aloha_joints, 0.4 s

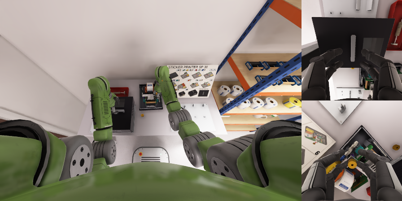R joints -15 18 28 59 133 131 9, 565 -69 116, 0 0 -100, -74 67 0, 31, tips 18 -24 147, 18 23 147, -18 19 148, -18 -17 148. L joints 10 -37 79 72 118 151 -72, 409 252 188, 0 0 -100, 100 0 0, 46, tips 18 31 147, 18 -31 147, -18 -31 146, -18 31 147. Torso joints 848. Base. Head 0 60. Camera 99 0 827, 50 0 -87, 0 -100 0
[0.166, -0.650, 1.380, 1.260, 2.054, 2.629, -1.249, 0.36, 0.018, 0.031, 0.147, 0.018, -0.031, 0.147, -0.018, -0.031, 0.146, -0.018, 0.031, 0.147, -0.258, 0.306, 0.483, 1.024, 2.318, 2.280, 0.165, 0.25, 0.018, -0.024, 0.147, 0.018, 0.023, 0.147, -0.018, 0.019, 0.148, -0.018, -0.017, 0.148, 0.848, 0.000, 0.000, 0.000, 0.002, 1.048]

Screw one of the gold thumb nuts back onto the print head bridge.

[0.167, -0.648, 1.379, 1.258, 2.054, 2.628, -1.250, 0.37, 0.018, 0.030, 0.147, 0.018, -0.031, 0.146, -0.018, -0.032, 0.146, -0.018, 0.032, 0.147, -0.270, 0.316, 0.445, 1.059, 2.308, 2.294, 0.481, 0.25, 0.018, -0.024, 0.147, 0.018, 0.024, 0.146, -0.018, 0.003, 0.143, -0.018, -0.003, 0.143, 0.847, 0.000, 0.000, 0.000, 0.001, 1.048]
